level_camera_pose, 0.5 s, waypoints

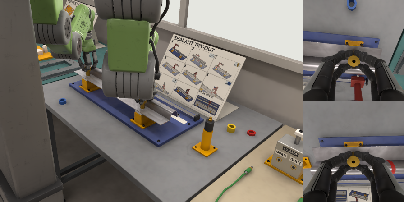R -8 565 1016, 0 100 0, -69 0 72, 3, tips 19 -10 146, 18 9 146, -18 10 146, -18 -10 146. L -283 565 1305, 0 100 0, -74 0 67, 0, tips 19 8 144, 18 -8 144, -18 -11 145, -18 13 146. Base. Camera 693, 2 49 87, 100 -5 0
R498641504500600500431500572003t500500500i500500500m500500500r500500500 L429641576500600500426500567000t500500500i500500500m500500500r500500500 B500500500

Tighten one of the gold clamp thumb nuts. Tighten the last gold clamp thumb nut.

R498641504500600500528500596000t500506497i500491495m500491496r500510495 L430641577500600500521500598000t499496498i500509496m500510496r500485494
